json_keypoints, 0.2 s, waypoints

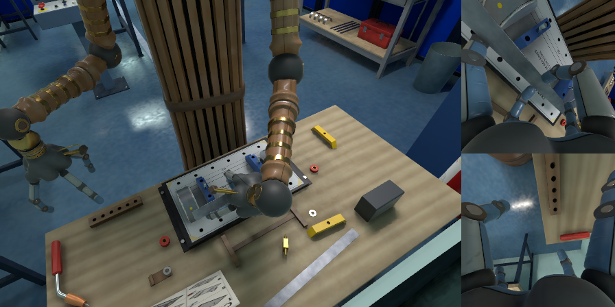R 300 -521 150, 0 0 -100, 76 -64 0, 149, tips 0 -84 179, 144 0 159, 0 85 179, -146 0 158. L 449 13 116, -61 -16 -77, -68 -40 62, 25, tips 0 23 164, 117 -2 176, 1 -22 163, -116 0 177. Base. Camera 885 -69 813, -65 11 -75, 23 97 -6
{"right": {"points": [299.9, -520.8, 270.3, 235.4, -465.9, 150.3, 365.0, -575.1, 150.4], "thumb": [0.0, -84.4, 179.0], "index": [144.1, -0.1, 159.4], "middle": [-0.2, 84.6, 179.2], "ring": [-145.6, 0.1, 157.6]}, "left": {"points": [522.4, 32.4, 208.9, 433.7, 4.2, 129.9, 464.3, 22.1, 102.0], "thumb": [0.0, 22.7, 163.7], "index": [117.0, -1.8, 175.7], "middle": [0.9, -22.1, 162.6], "ring": [-116.0, -0.1, 176.6]}, "base": [0.0, 0.0, 0.000]}

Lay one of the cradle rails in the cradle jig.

{"right": {"points": [299.7, -520.8, 270.4, 235.2, -466.0, 150.3, 365.0, -575.3, 150.5], "thumb": [0.0, -84.0, 179.0], "index": [146.6, -0.1, 157.2], "middle": [-0.2, 85.0, 179.2], "ring": [-144.9, 0.1, 158.4]}, "left": {"points": [503.3, 28.9, 198.6, 416.4, 2.2, 118.8, 436.5, 13.6, 98.9], "thumb": [0.0, 6.8, 151.2], "index": [115.1, 0.0, 176.6], "middle": [-0.5, -0.9, 146.6], "ring": [-115.7, -0.1, 176.7]}, "base": [0.1, 0.0, 0.000]}
